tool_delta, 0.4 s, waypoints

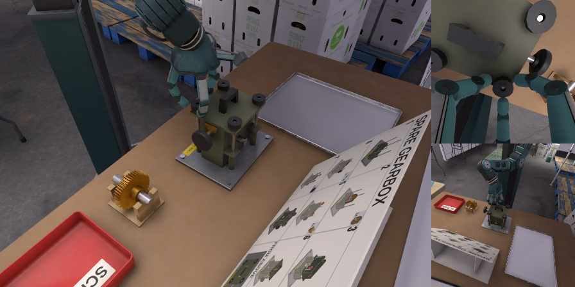R -39 405 537, 0 100 0, -66 0 -75, 39, tips 0 -28 152, 24 14 152, -24 14 152. Base. Camera 571, 1 70 71, 100 -1 0

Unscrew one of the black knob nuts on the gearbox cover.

R500500492500500532501t500500500i500501500m500500500 B500500500
